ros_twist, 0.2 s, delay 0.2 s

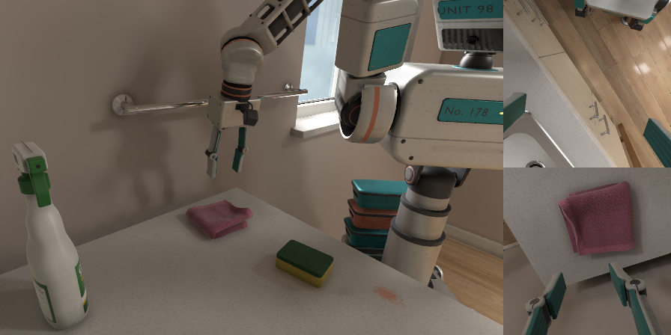R 214 -632 1034, -15 -12 -98, 61 -79 1, 60. L 488 -84 1083, 0 0 -100, 0 100 0, 144. Camera 882 -576 1309, -93 1 -38, -1 100 5

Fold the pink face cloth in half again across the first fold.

right_twist: {linear: {x: 0.122, y: -0.028, z: 0.091}, angular: {x: 0.00, y: 0.00, z: 0.00}}
right_gripper: {position: 0.117}
left_twist: {linear: {x: 0.000, y: 0.000, z: 0.000}, angular: {x: 0.00, y: 0.00, z: 0.00}}
left_gripper: {position: 0.144}
